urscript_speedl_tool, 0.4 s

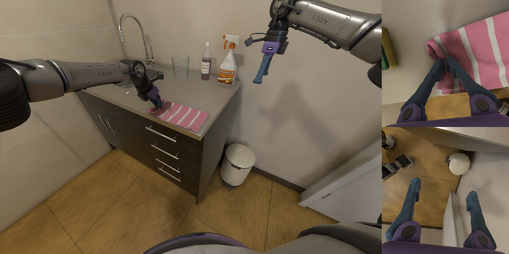R 289 190 529, 0 100 0, 58 0 82, 99. L -160 337 546, 22 90 37, 86 0 -51, 4. Camera 1264, 0 66 75, 100 0 0

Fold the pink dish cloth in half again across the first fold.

speedl(in_tool([0.000, 0.000, 0.000, 0.00, 0.00, 0.00]), a=5) # right
rq_move(2) # right
speedl(in_tool([0.001, 0.013, -0.002, 0.01, -0.01, 0.00]), a=5) # left
rq_move(245) # left
